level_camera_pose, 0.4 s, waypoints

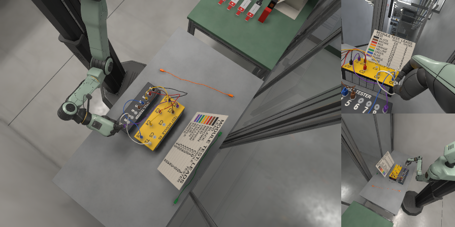R -268 1082 183, 39 91 13, 75 -23 -62, 0, tips 19 44 147, 22 70 149, 8 54 75, -14 52 67. Base. Camera 1289, 0 98 22, 100 0 0
R433770296539591513575477438000t500500500i500500500m500500500r500500500 B500500500

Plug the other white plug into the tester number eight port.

R436783304544583535569493428000t505521492i503478491m500501499r500501500
